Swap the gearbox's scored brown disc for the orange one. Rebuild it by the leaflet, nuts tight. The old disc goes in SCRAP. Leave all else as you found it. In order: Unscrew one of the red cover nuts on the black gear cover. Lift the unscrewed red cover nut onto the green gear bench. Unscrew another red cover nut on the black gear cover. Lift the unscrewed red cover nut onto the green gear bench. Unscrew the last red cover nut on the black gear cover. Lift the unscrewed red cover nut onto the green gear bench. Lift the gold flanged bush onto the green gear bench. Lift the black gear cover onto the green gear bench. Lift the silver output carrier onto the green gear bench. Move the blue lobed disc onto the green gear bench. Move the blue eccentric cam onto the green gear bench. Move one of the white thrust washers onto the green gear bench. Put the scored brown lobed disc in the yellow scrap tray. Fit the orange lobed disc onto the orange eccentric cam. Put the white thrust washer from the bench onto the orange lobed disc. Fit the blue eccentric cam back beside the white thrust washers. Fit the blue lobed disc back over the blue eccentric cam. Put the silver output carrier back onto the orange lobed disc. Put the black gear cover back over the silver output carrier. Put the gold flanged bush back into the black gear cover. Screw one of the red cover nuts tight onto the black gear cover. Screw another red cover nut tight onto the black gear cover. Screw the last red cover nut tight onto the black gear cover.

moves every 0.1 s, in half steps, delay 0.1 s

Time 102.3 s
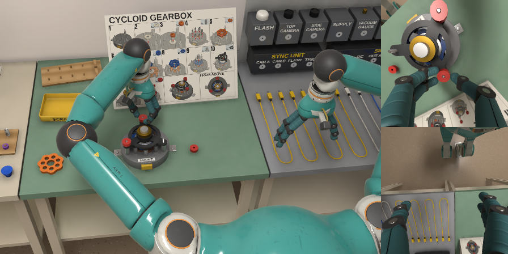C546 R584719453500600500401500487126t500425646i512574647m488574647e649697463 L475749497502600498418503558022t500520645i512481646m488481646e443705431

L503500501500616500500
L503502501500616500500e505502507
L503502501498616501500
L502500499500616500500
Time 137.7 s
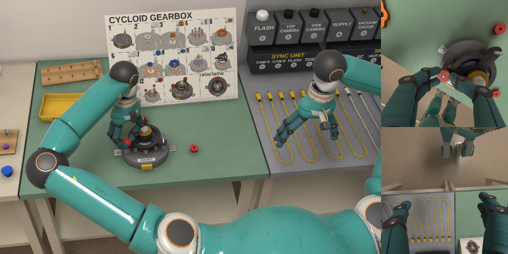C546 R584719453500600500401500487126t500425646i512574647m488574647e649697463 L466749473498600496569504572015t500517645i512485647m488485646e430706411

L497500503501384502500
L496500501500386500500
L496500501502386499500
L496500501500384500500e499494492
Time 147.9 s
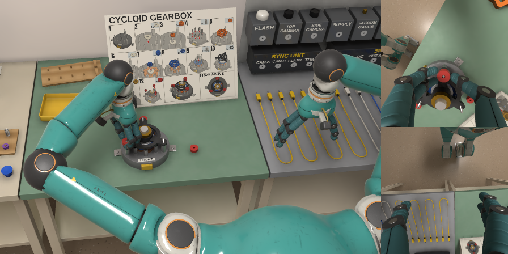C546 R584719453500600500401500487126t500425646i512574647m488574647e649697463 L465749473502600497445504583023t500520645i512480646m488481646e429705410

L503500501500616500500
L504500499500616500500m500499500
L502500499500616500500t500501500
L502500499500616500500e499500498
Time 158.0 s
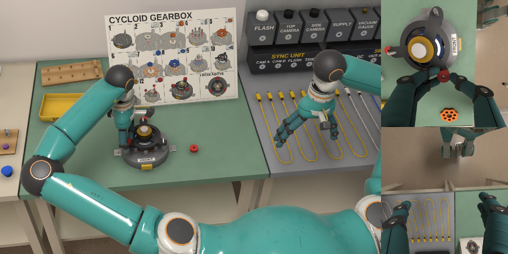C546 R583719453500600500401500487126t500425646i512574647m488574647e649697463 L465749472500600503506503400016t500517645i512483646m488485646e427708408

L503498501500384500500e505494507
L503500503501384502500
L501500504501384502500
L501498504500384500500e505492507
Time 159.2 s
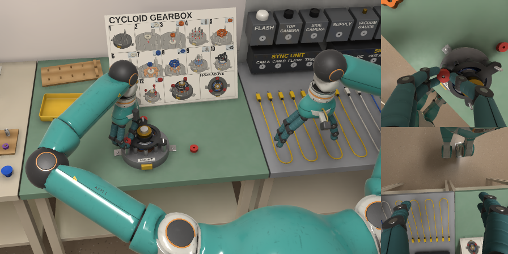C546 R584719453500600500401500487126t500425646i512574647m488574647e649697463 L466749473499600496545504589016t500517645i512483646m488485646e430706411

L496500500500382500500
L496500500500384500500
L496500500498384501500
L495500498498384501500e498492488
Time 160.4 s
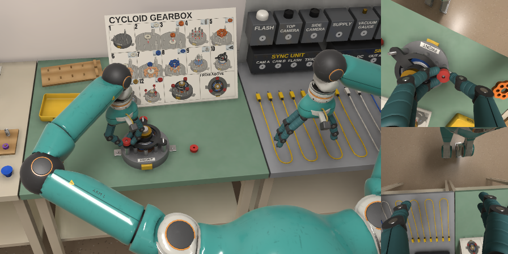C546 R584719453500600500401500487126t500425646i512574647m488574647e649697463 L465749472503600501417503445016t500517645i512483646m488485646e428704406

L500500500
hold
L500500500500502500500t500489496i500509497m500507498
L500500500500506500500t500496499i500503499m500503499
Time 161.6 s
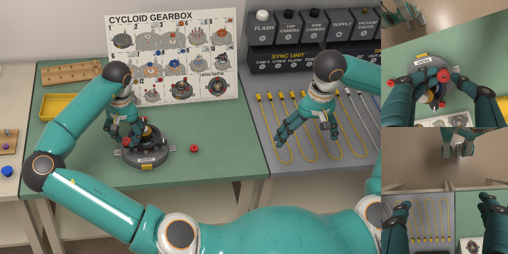C546 R584719453500600500401500487126t500425646i512574647m488574647e649697463 L465748473504600498405504531023t500521645i512479647m488481646e429704408

L503500501498618501500m500499500
L503500501500618500500
L501500502500616500500
L503500501500616500500m500499500e501500504
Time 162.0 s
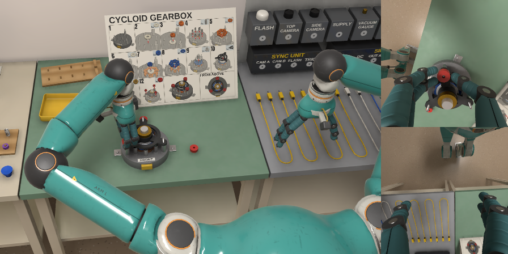C546 R584719453500600500401500487126t500425646i512574647m488574647e649697463 L465748473502600496465504593025t500522645i512479647m488480646e430705410

L503500501500616500500
L502500499500616500500t500501500
L501500497500616500500
L501500497500616500500e499500496
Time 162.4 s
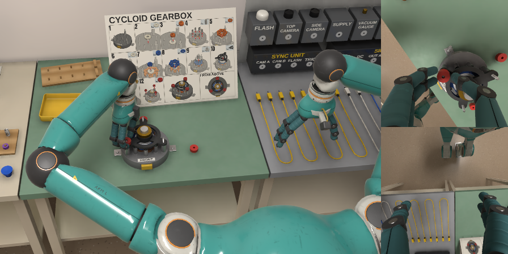C546 R584719453500600500401500487126t500425646i512574647m488574647e649697463 L465748473498600496550504587025t500522645i512479647m488479647e430706411

L501500497500616500500
L501500497500618500500
L501500497499618498500
L499500498499616498500e497500493
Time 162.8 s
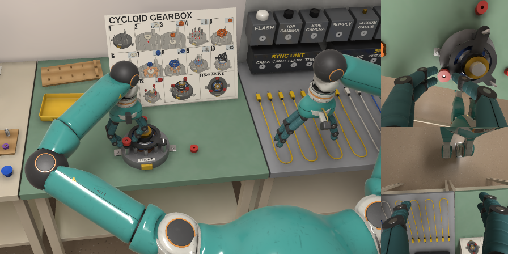C546 R584719453500600500401500487126t500425646i512574647m488574647e649697463 L466748472496600499599504516026t500522646i512479647m488479647e429706411

L499500498500616500500
L499500498500616500500
L497500499500616500500
L497502499500616500500
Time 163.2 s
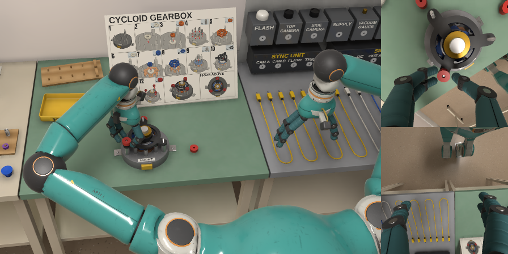C546 R584719453500600500401500487126t500425646i512574647m488574647e649697463 L466748472498600502575503434026t500522646i512479647m488479647e428707409

L497504499500616500500e497500493
L498502501500616500500
L498500501500610500500
L498502501500568500500
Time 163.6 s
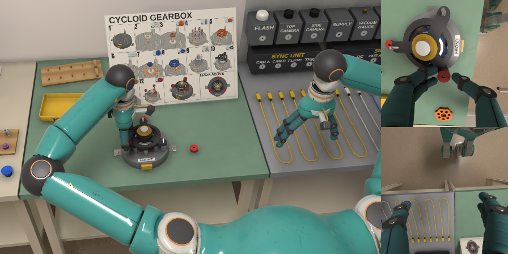C546 R584719453500600500401500487126t500425646i512574647m488574647e649697463 L465749472500600503497503400026t500522646i512479647m488479647e428708408

L499502498500524500500
hold
hold
L501500502498496501500t500496500i500504500m500504500
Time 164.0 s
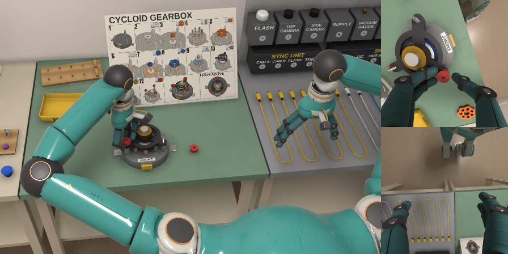C546 R584719453500600500401500487126t500425646i512574647m488574647e649697463 L465749472501600503466503406026t500523646i512479647m488479647e427709407

L501500502498492501500t500495500i500505500m500505500
L500500500500492500500t500495500
L500500500502492499500t500499500i500505500m500505500
L500500500500490500500i500500499m500505500
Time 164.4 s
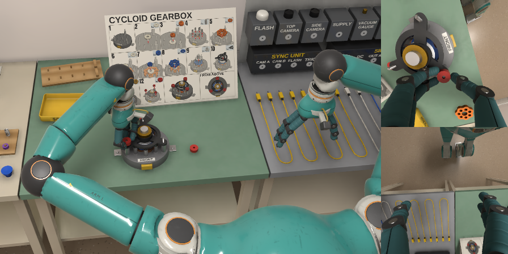C546 R584719453500600500401500487126t500425646i512574647m488574647e649697463 L465749472501600502470503405020t500519646i512482647m488483647e427709408

L500500500500482500500t500496499i500503499m500502499
L500500500500454500500t500489496i500507497m500506497
L501500497500424500500t500486495i500509497m500507497e502492499
L502500499500402500500m500508497
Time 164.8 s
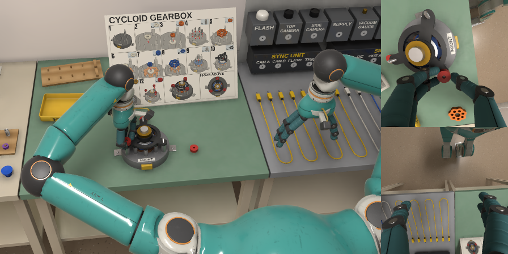C546 R584719453500600500401500487126t500425646i512574647m488574647e649697463 L465749472501600503489503401018t500519646i512483646m488484647e427709408

L503500501500390500500i500509497
L503500501500384500500i500510497m500509497
L501498502500384500500t500487495i500511497m500510497e505494507
L501498504500384500500t500485494i500512496m500511496
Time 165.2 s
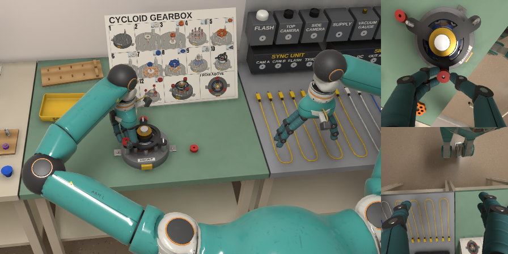C546 R584719453500600500401500487126t500425646i512574647m488574647e649697463 L465749472498600502564503423016t500517645i512483646m488484646e428708409

L501500504501384502500m500511496
L501500502501384502500t500484493
L499500503500384500500e504494505
L499500503500384500500
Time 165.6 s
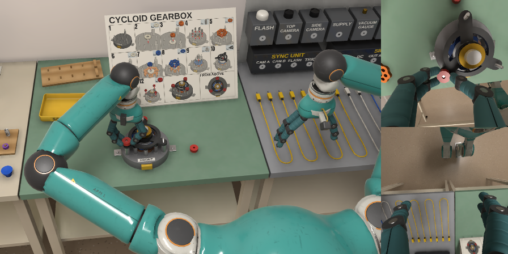C546 R584719453500600500401500487126t500425646i512574647m488574647e649697463 L466749472496600499600504500016t500517645i512484646m488484646e429707411

L499500503500384500500
L497500503500384500500e503494501
L497500503501384502500
L496500501501384502500
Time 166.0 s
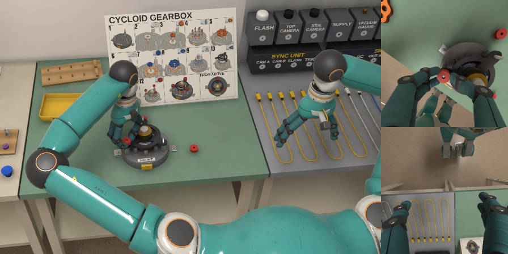C546 R584719453500600500401500487126t500425646i512574647m488574647e649697463 L466749473498600496563504577016t500517645i512484646m488484646e430706411

L496500501500384500500
L496500501500384500500e499494492
L496500500500384500500
L497500499500384500500
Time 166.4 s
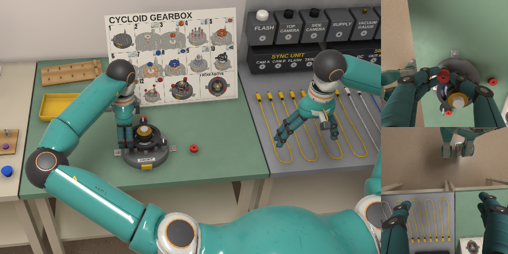C546 R584719453500600500401500487126t500425646i512574647m488574647e649697463 L465749473501600496481504598016t500517645i512484646m488484646e430705411

L497500499500384500500
L497500497501384502500
L499500496501384502500e498492488
L499500498500384500500
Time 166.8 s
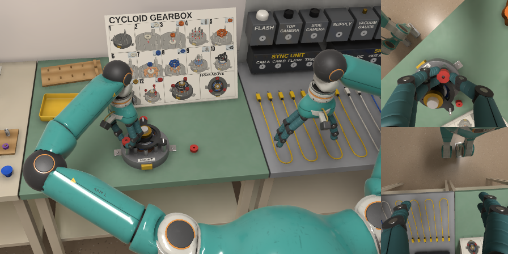C546 R584719453500600500401500487126t500425646i512574647m488574647e649697463 L465749473503600498412504547016t500517645i512484647m488484646e429705409

L499500498500384500500
L499500498500384500500
L501498497500392500500
L501498497500434500500
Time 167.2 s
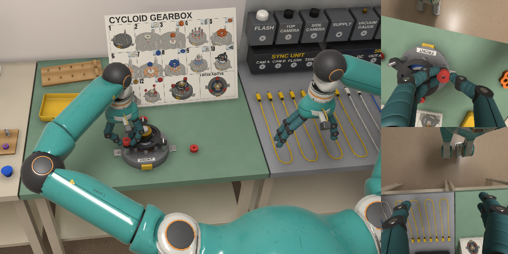C546 R584719453500600500401500487126t500425646i512574647m488574647e649697463 L465749472503600501408503462016t500517645i512484647m488484646e428704407

L500496500500478500500
Lt500488495i500511496m500510496
L500496500t500490497i500509497m500508497
hold
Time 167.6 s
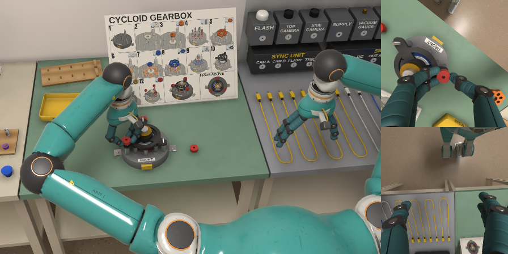C546 R584719453500600500401500487126t500425646i512574647m488574647e649697463 L465748472503600501423503437016t500517645i512484647m488484646e428704406

hold
Lt500489496
hold
hold
L500490500
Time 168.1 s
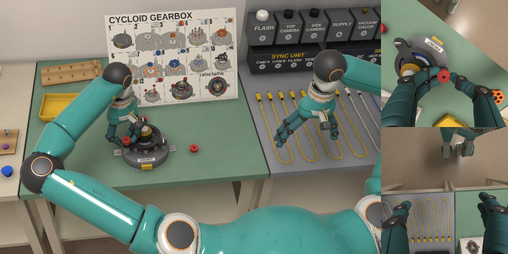C546 R584719453500600500401500487126t500425646i512574647m488574647e649697463 L465748472503600501423503437016t500518646i512484647m488484646e428704406

L499478498500504500500
L491470493500530500500e501490491
L477470485500560500500e497490482
L457484471500582500500t500488495
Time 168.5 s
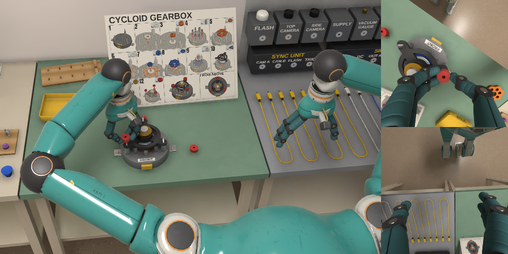C546 R584719453500600500401500487126t500425646i512574647m488574647e649697463 L464744471503600501417503445016t500518646i512484647m488484646e429703406

L445506463500592500500t500486494i500510496m500510496
L454534468500596500500t500485494i500512496m500511496
L471556479498598501500t500484493i500513495m500512495
L485568489498592501500
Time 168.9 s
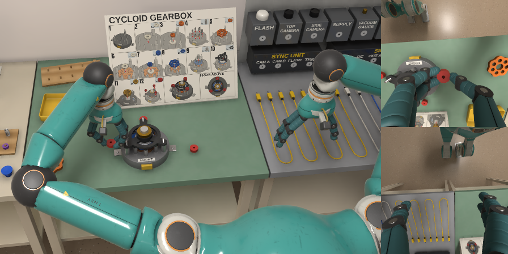C546 R583719453500600500401500487126t500425646i512574647m488574647e649697463 L454745465504600500400504508016t500517645i512484647m488484646e425705398

L494570496500578500500
L497568499500546500500
L498564501
L500546500t500487495i500511496m500510496
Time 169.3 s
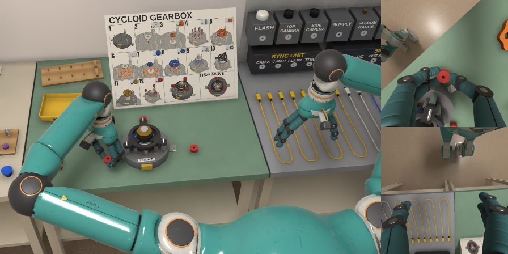C546 R584719453500600500401500487126t500425646i512574647m488574647e649697463 L452760463503600497419504559016t500517645i512484646m488485646e424708395

L500528500t500490496i500509497m500508497
L500512500
hold
Lt500488495i500510496m500509496
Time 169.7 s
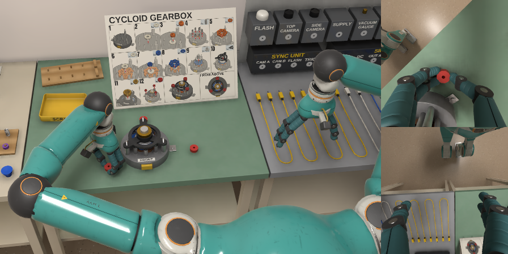C546 R584719453500600500401500487126t500425646i512574647m488574647e649697463 L452767463503600497420504559016t500517645i512484647m488484646e424709395

Lt500489496m500509497
Lt500491497i500508498m500507498
Lt500497499i500503499m500502499
L500500500t500501500i500499500m500499500
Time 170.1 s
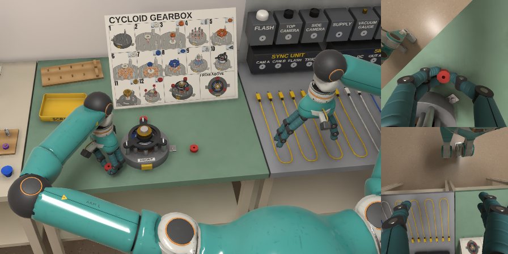C546 R584719453500600500401500487126t500425646i512574647m488574647e649697463 L452767463503600497420504559016t500517645i512484646m488484646e424709395

L500498500t500502500i500498500m500498500
Lt500504500i500497500m500497500
L500496500t500504500i500496500m500496500
L500490500t500512500i500488500m500488500
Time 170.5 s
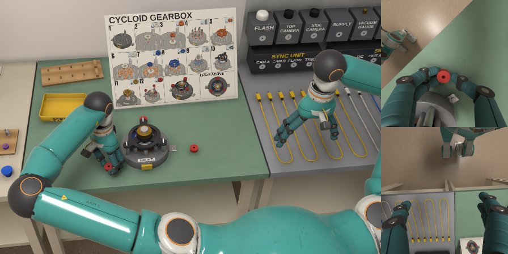C546 R584719453500600500401500487126t500425646i512574647m488574647e649697463 L452767463503600497420504559021t500520645i512481647m488482646e424709395

L500464500t500513500i500487500m500487500
L500434500t500510500m500489500
L501412502500502500500
L506404504500508500500
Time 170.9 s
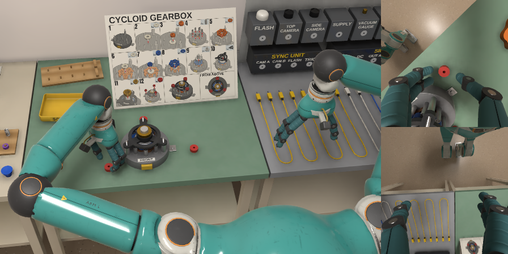C546 R584719453500600500401500487126t500425646i512574647m488574647e649697463 L452759463503600497420504559045t500532645i512469647m488470646e424708395

L527414520500536500500e517474539
L551434538501564502500
L575462555503578503500
L586492563503580501500
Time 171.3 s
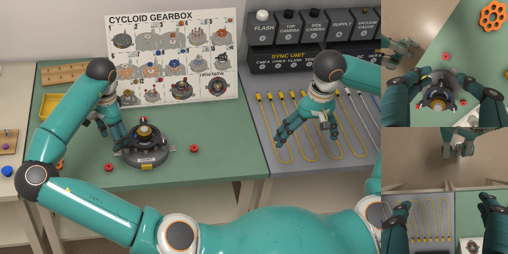C546 R584719453500600500401500487126t500425646i512574647m488574647e649697463 L458740468502600497438503578049t500533645i512467647m488468646e428703403

L584514562503578501500
L572528554503572501500e534498562
L542540531502546499500
L514542510502516499500
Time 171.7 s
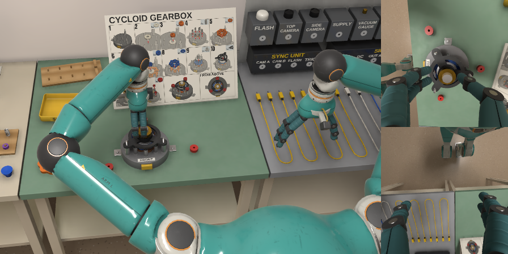C546 R584719453500600500401500487126t500425646i512574647m488574647e649697463 L475742481500600498492502600049t500533645i512467647m488468646e436702420

L500528500
L499510498
hold
hold
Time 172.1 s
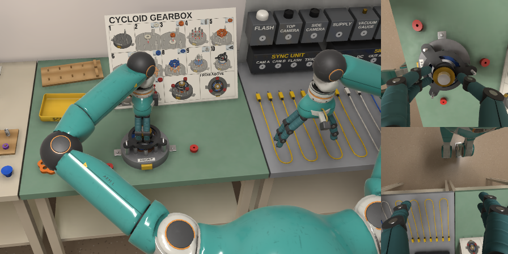C546 R584719453500600500401500487126t500425646i512574647m488574647e649697463 L477748482500600499499501600049t500533645i512467647m488468646e436703421

hold
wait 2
Lt500495500i500505500m500505500
hold
Lt500495500i500506500
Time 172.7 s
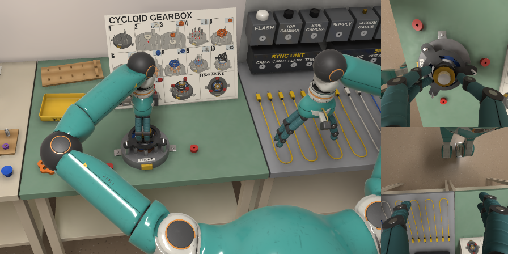C546 R584719453500600500401500487126t500425646i512574647m488574647e649697463 L477748482500600499499501600045t500532646i512469647m488469646e436703421

Lt500495500i500506500m500505500
Lt500495500i500506500m500505500
Lt500499500i500501500
Lt500499499i500502499m500501500
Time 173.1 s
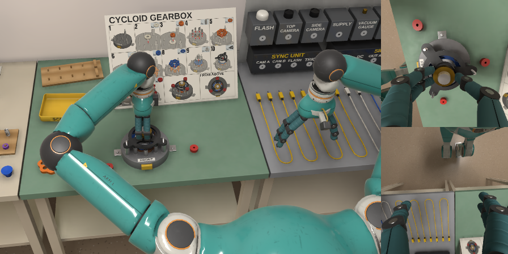C546 R584719453500600500401500487126t500425646i512574647m488574647e649697463 L477748482500600499499501600037t500528646i512474647m488474647e436703421

Lt500494498i500505498m500503499
Lt500493498i500506498
Lm500504499
Lt500493499i500506499m500505499
L500492500t500492498
L500480500t500491498i500507499m500506499
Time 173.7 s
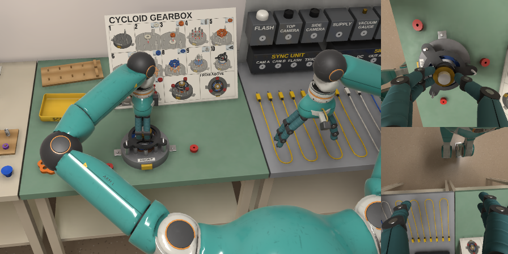C546 R584719453500600500401500487126t500425646i512574647m488574647e649697463 L477748482500600499499501600035t500527645i512474646m488475646e436703421

L500464500t500490497i500508498m500507498
L500454500
L515456494500504500500t500489497i500510498m500509498
L540468481500510500500
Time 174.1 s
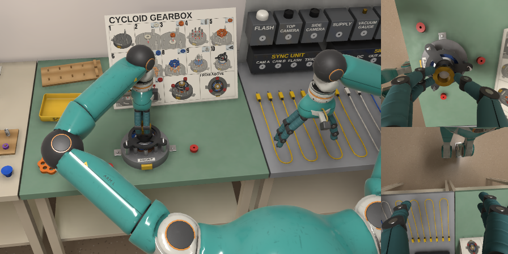C546 R584719453500600500401500487126t500425646i512574647m488574647e649697463 L477741482500600499499501600034t500526645i512475647m488475646e437702422

L564482467500520500500t500487496i500511497m500510497
L586492456500532500500e516486513
L594510454500540500500t500485496i500512497m500511497e520486518
L589532458500544500500
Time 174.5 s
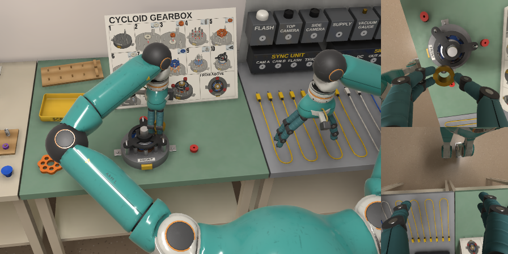C546 R584719453500600500401500487126t500425646i512574647m488574647e649697463 L490736475500600500515500599033t500526645i512475647m488476646e440699424

L569556467499540498500t500483495i500513497m500512497
L542578480499528498500t500483494i500514496m500513496
L520588490499516498500
L506588498t500482493i500515495m500514495
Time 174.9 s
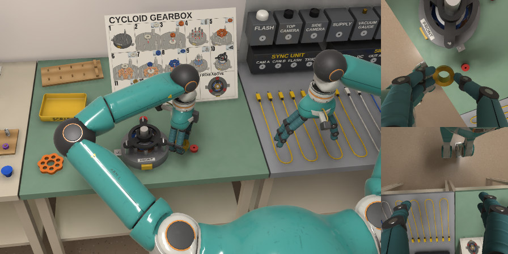C546 R584719453500600500401500487126t500425646i512574647m488574647e649697463 L505748468500600500542500591033t500525645i512475647m488476646e442701429

L500572500e493524503
L500548500t500480493i500517495m500516495e496512501
L500526500
Lt500478492i500518494m500517495
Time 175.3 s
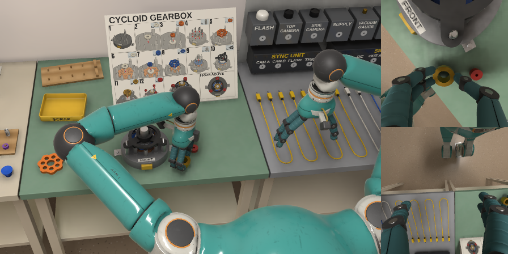C546 R584719453500600500401500487126t500425646i512574647m488574647e649697463 L506764467500600499544500590032t500525645i512476647m488476646e441706430

hold
Lt500477491i500519493m500518494
hold
Lt500488496i500510497m500510497
Lt500500501i500500501m500500501
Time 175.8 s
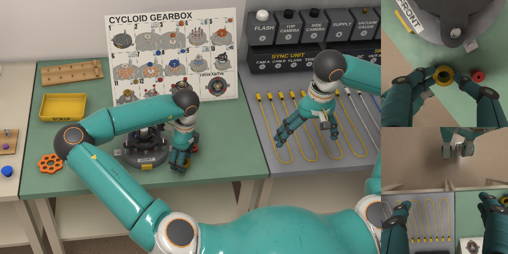C546 R584719453500600500401500487126t500425646i512574647m488574647e649697463 L506765467501600500544500590032t500525645i512476646m488476646e441707430

L500498500t500502500i500498500m500498500
L500496500t500502500i500497500m500497500
L500496500t500503499i500496499m500496499
L500496500t500507500i500491500m500492500
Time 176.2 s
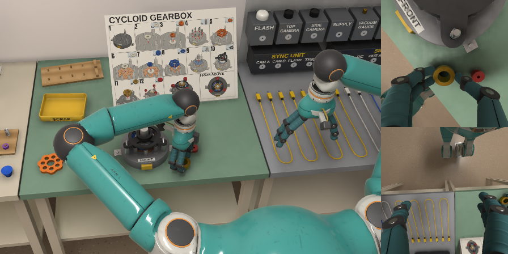C546 R584719453500600500401500487126t500425646i512574647m488574647e649697463 L506765467500600500544500590037t500528646i512474647m488474646e441707430

L500484500t500509500i500491500m500492500
L500464500t500507500
L500444500i500497500m500496500
L500430500
